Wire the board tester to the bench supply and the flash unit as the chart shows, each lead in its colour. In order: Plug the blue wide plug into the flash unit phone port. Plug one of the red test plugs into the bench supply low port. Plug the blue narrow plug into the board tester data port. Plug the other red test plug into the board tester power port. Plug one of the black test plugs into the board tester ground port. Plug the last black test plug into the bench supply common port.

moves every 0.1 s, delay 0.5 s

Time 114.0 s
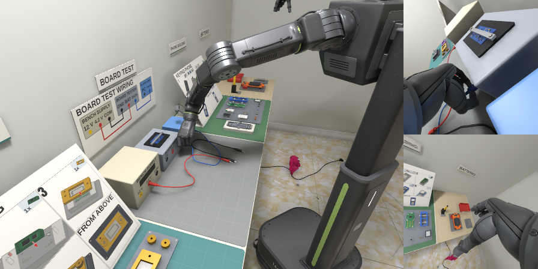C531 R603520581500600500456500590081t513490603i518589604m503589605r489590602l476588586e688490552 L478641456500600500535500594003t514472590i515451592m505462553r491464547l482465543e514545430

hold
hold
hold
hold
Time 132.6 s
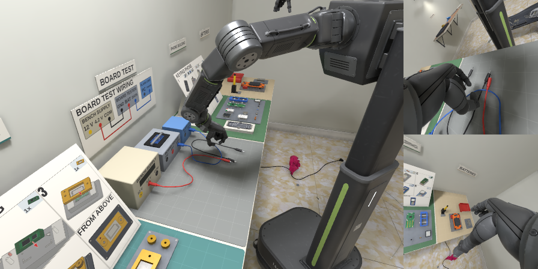C531 R603520581500600500456500590081t513490603i518589604m503589605r489590602l476588586e688490552 L513631443500600500411500454008t515475591i515446592m505464562r491466556l482467550e521529401

Re499500499 L508506496500482500500e501495498
L508506497500483500500
L507507497500484501500
L506506498500484501500e500499500
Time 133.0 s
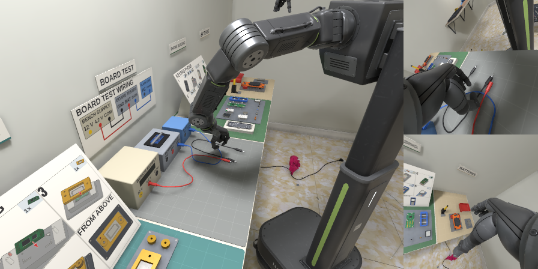C531 R603520581500600500456500590081t513490603i518589604m503589605r489590602l476588586e688490552 L516633442500600499425500434008t515475591i515446592m505464562r491466556l482467550e523528397

L506506498500486500500
L505506498500490500500
L504507498500494500500
L504506499
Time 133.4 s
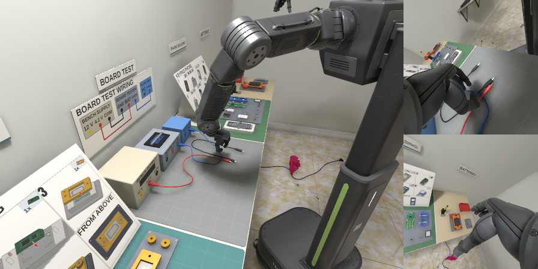C531 R603520581500600500456500590081t513490603i518589604m503589605r489590602l476588586e688490552 L518635441500600500441500419008t515475591i515446592m505464562r491466556l482467550e523527396

L503506499
L503505499e494503507
L502505500
L502505500
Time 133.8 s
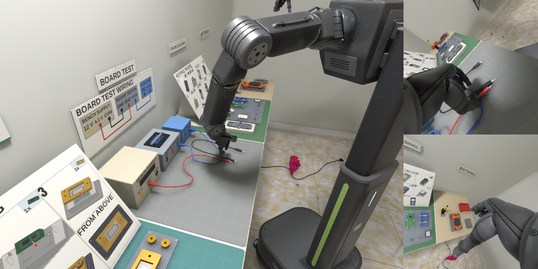C531 R603520581500600500456500590081t513490603i518589604m503589605r489590602l476588586e688489552 L520638440500600499455500410008t515475591i515446592m505464562r491466556l482467550e524526396

L502504500
hold
hold
hold
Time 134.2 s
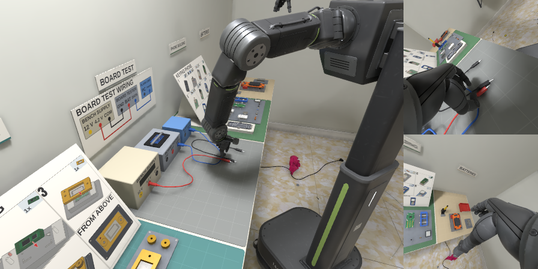C531 R603520581500600500456500590081t513490603i518589604m503589605r489590602l476588586e688489552 L521640440500600500458500409008t515475591i515446592m505464562r491466556l482467550e523528397

hold
hold
L501500500500499500500
L500502500500497500500
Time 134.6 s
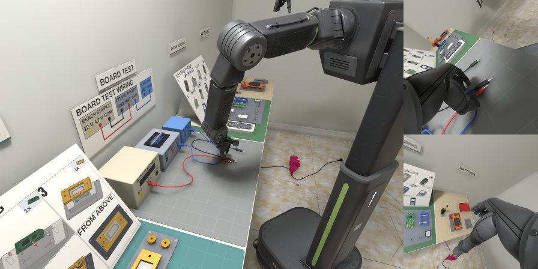C531 R603520581500600500456500590081t513490603i518589604m503589605r489590602l476588586e688489552 L521642440500600500457500409008t515475591i515446592m505464562r491466556l482467550e522528399

L500504500500495501500
L500505499501494501500
L501506499501493501500
L501506499500494500500
L501506499500495500500
L501507499
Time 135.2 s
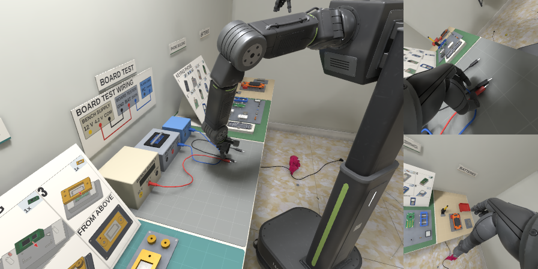C531 R603520581500600500456500590081t513490603i518589604m503589605r489590602l476588586e688489552 L521642440500600499459500409008t515475591i515446592m505464562r491466556l482467550e522529399

L501506500500498501500
L501506500
L501505500
L501504500500500500500
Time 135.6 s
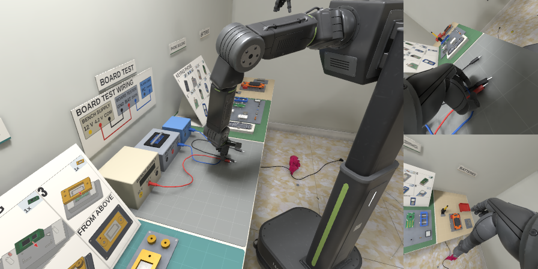C531 R603520581500600500456500590081t513490603i518589604m503589605r489590602l476588586e688489552 L520644440500600500466500406008t515475591i515446592m505464562r491466556l482467550e521530400

hold
L502502500
hold
L501501499
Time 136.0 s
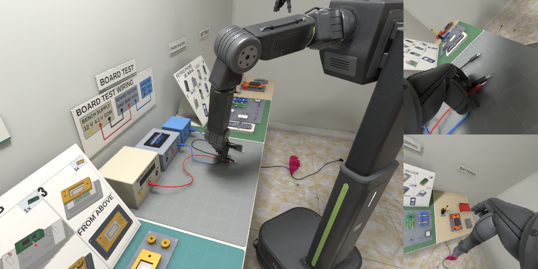C531 R603520581500600500456500590081t513490603i518589604m503589605r489590602l476588586e688489552 L520647440499600500468500405008t515475591i515446592m505464562r491466556l482467550e520531403

L501501499
Le501502499
L501501499
hold
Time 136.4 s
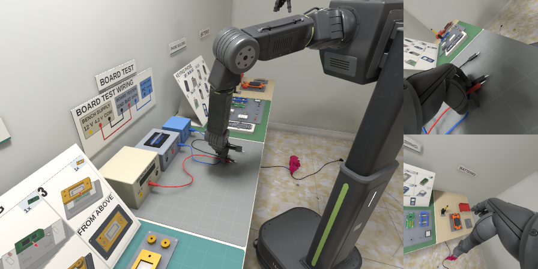C531 R603520581500600500456500590081t513490603i518589604m503589605r489590602l476588586e688489552 L520648440499600500468500405008t515475591i515446592m505464562r491466556l482467550e519532404

L501501499
L501499500
hold
hold
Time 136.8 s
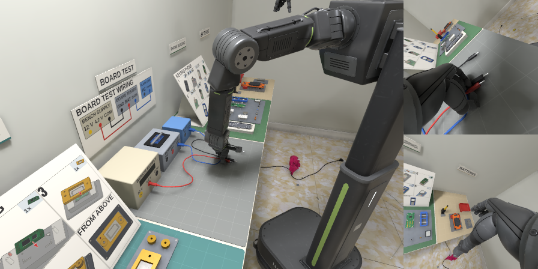C531 R603520581500600500456500590081t513490603i518589604m503589605r489590602l476588586e688490552 L520648440499600500468500405008t515475591i515446592m505464562r491466556l482467550e519533405

hold
hold
hold
L501500499
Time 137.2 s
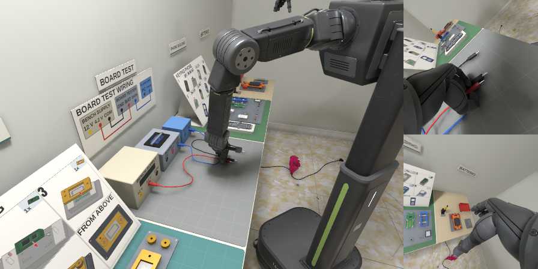C531 R603520581500600500456500590081t513490603i518589604m503589605r489590602l476588586e688490552 L520649440500600500468500405008t515475591i515446591m505464562r491466556l482467550e519533405

hold
L501499498
L501499497
L501499497
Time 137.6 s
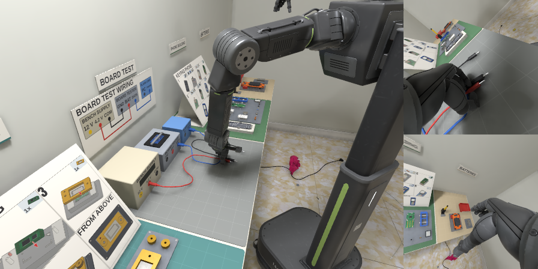C531 R603520581500600500456500590081t513490603i518589604m503589605r489590602l476588586e688490552 L520648440499600500468500405008t515475591i515446592m505464562r491466556l482467550e519533404

L501500497
L500500497
L500500497
hold
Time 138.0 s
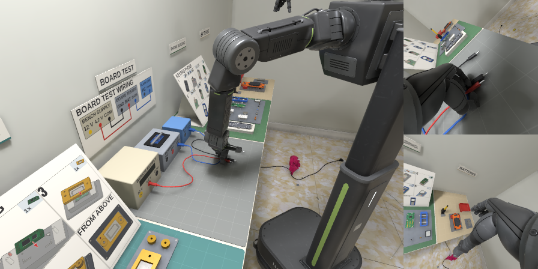C531 R603520581500600500456500590081t513490603i518589604m503589605r489590602l476588586e688490552 L520648439499600500468500405008t515475591i515446592m505464562r491466556l482467550e519533404

L501501498
hold
L501501499
L501501500
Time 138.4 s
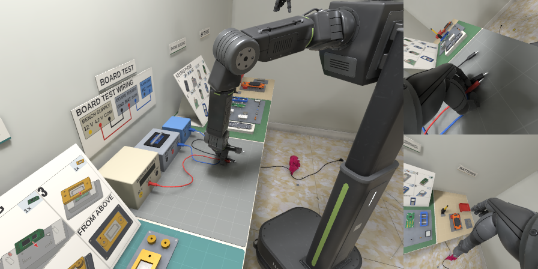C531 R603520581500600500456500590081t513490603i518589604m503589605r489590602l476588586e688490552 L520649439499600500468500405008t515475591i515446592m505464562r491466556l482467550e519533404

hold
hold
hold
hold
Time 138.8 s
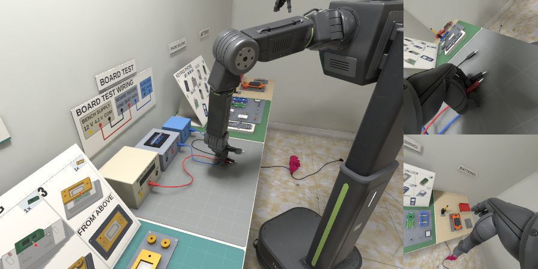C531 R603520581500600500456500590081t513490603i518589604m503589605r489590602l476588586e688490552 L520649438499600500468500405008t515475591i515446592m505464562r491466556l482467550e519533405

hold
hold
hold
Lt500496500i501503500
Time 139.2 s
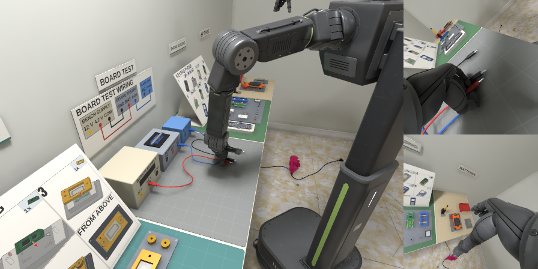C531 R603520581500600500456500590081t513490603i518589604m503589605r489590602l476588586e688490552 L520649438499600500468500405008t515475591i515446592m505464562r491466556l482467550e519533405

Lt500495500i501505500
hold
Li500505500
Li500505500
Lt500503500i500501500
Lt500500498i500502498r500500499
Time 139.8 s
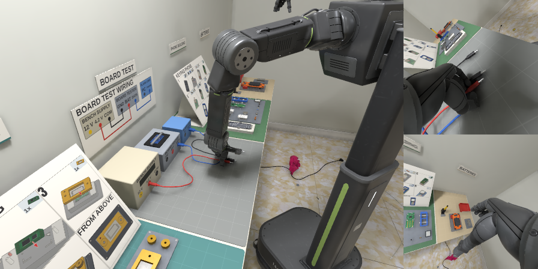C531 R603520581500600500456500590081t513490603i518589604m503589605r489590602l476588586e688490552 L520649438499600500468500405007t515475591i515446592m505464562r491466556l482467550e519533405

Lt501496497i501504497m500500498r500500497l500500498
Li501505497m500500497l501500498
Lt500496499i500504499
Lm500500497r500500498l501500498
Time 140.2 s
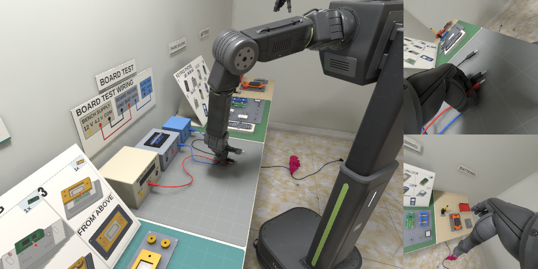C531 R603520581500600500456500590081t513490603i518589604m503589605r489590602l476588586e688490552 L520649438499600500468500405001t515471591i515451592m505464562r491466556l482467550e519533405

Lt500495498i501505498m500500497r500500498
Lt500494498i501506497r500500498l500500498
Lm500500497r500500498l500500498
hold
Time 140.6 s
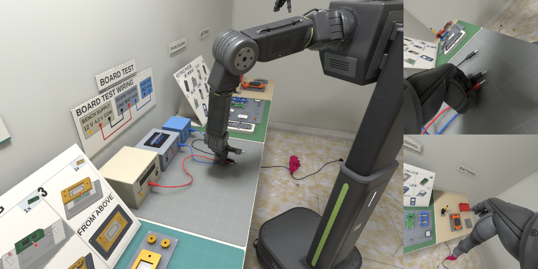C531 R603520581500600500456500590081t513490603i518589604m503589605r489590602l476588586e688490552 L520649438499600500468500405001t515472590i515452591m506464560r491466553l482467549e519533405

Lm500500498r500499498l500499498
hold
L501499499t501493497i502508496m500499498r500499498
L501497499r500499498l500499499
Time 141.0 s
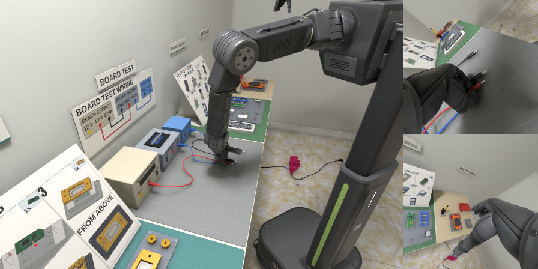C531 R603520581500600500456500590081t513490603i518589604m503589605r489590602l476588586e688490552 L520649438499600500468500405001t515471590i515452592m506464557r491466551l482467547e519533405

L501495499t501492497
L501494499t501492496r500499499l500499499
L502493499t500494498i499505497
L501492500t500497499i499504498
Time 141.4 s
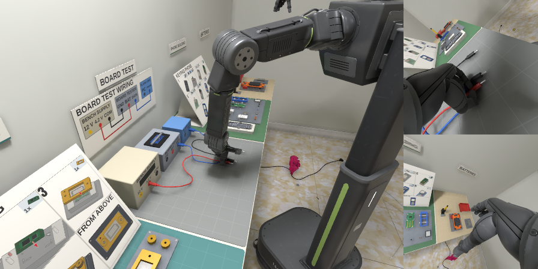C531 R603520581500600500456500590081t513490603i518589604m503589605r489590602l476588586e688490552 L520649438499600500468500405001t514471590i515452592m506464554r492465549l482466544e519533405

L501492500500501500500m500500501r500500501l500500501
L501492499500502500500t501496498m500500502
L501492498500506500500l501501501
L500491498500510500500e500495498
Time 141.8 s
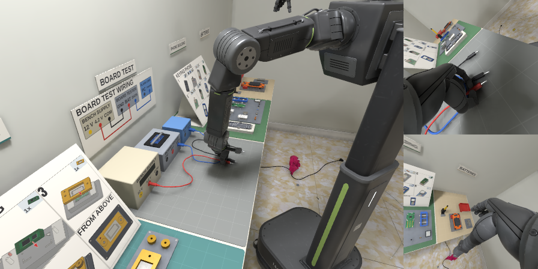C531 R603520581500600500456500590081t513490603i518589604m503589605r489590602l476588586e688490552 L520648438499600500468500405001t515471591i517453592m506463553r492464547l482465543e519533404

L500491498500514500500
L500490497500516500500
L500491496500517499500
L500490496500518499500
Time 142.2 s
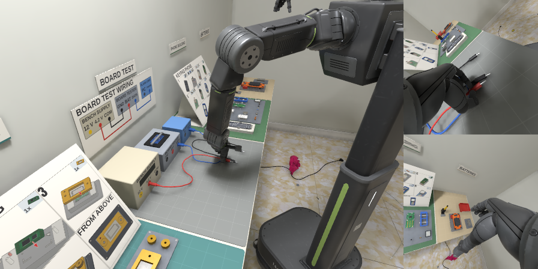C531 R603520581500600500456500590081t513490603i518589604m503589605r489590602l476588586e688490552 L520646438499600500467500406001t515471591i515453592m506463554r492464548l481465544e521531401

L500491495500518499500
L499491495500519500500
L499491494500519500500
L499491494499520500500
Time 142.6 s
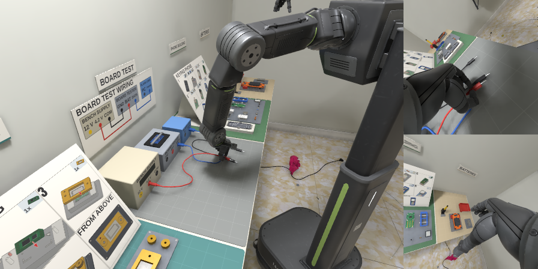C531 R603520581500600500456500590081t513490603i518589604m503589605r489590602l476588586e688490552 L519643437499600500452500412001t515471591i515453592m506463555r492464548l482466544e521529400

L498491493499520500500
L497491492499521500500
L496492491499521500500
L495492492499521500500
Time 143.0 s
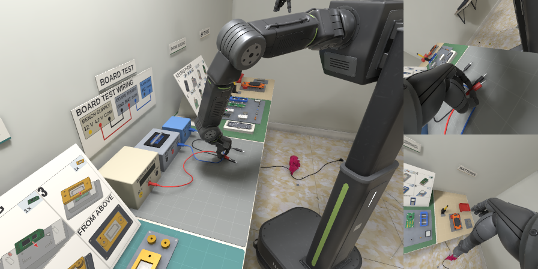C531 R603520581500600500456500590081t513490603i518589604m503589605r489590602l476588586e688490552 L519640436500600500434500425001t515471591i515453592m506463555r492464548l482466544e521528400

L494493492500522500500
L494494492500522500500
L492495492499523500500
L492496493499523500500
